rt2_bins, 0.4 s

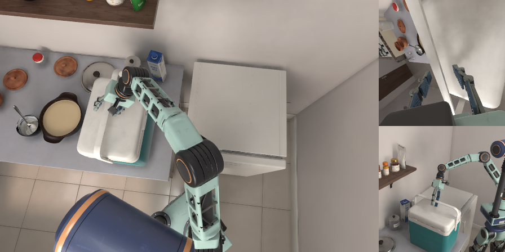R 24 621 315, -54 30 -79, 56 -57 -60, 65. Camera 100 167 1157, 17 22 -96, 78 -62 0

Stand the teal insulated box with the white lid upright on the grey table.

0 155 113 166 128 128 128 84
